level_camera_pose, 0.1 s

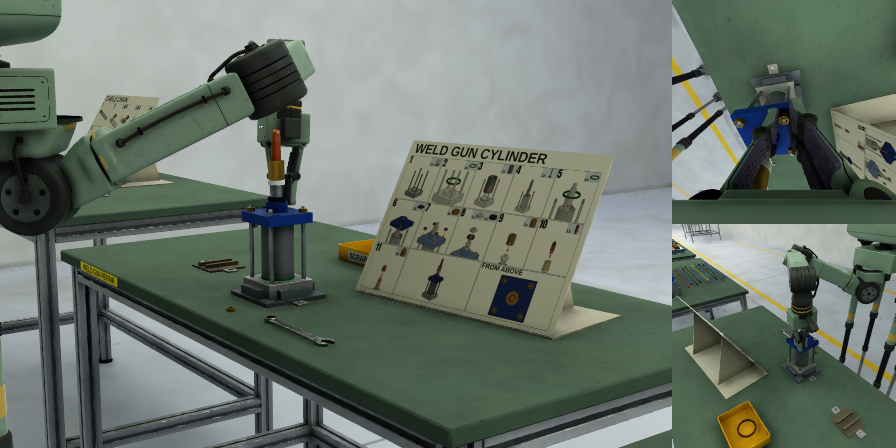R -98 235 1711, -3 99 -15, 91 9 39, 13. Base. Camera 408, 0 17 99, 100 0 0
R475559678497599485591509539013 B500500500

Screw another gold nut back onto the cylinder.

R476559678497599486599501487009
